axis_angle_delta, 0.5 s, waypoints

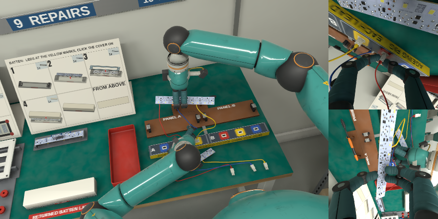R 536 93 206, 1 4 -100, -99 12 0, 12, tips 0 -19 130, 12 11 129, -12 10 132. L 499 113 42, 71 0 -70, -35 86 -36, 24, tips 0 6 142, 12 -14 142, -12 -57 147. Base. Camera -82 176 910, 65 -3 -76, -17 -98 -10

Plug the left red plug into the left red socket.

right position: 0.0 0.0 0.0; rotation: 0.19 -0.98 -0.12 0.5; gripper: 0.1; thumb: 0.0 0.6 -0.3; index: 0.0 0.0 0.0; middle: 0.0 -0.7 -0.3
left position: -0.1 0.0 -0.7; rotation: 0.42 0.91 -0.06 0.4; gripper: 1.0; thumb: 0.0 -0.4 -0.3; index: 0.0 0.9 -0.4; middle: 0.0 0.0 0.0
base: 0.0 0.0 0.0
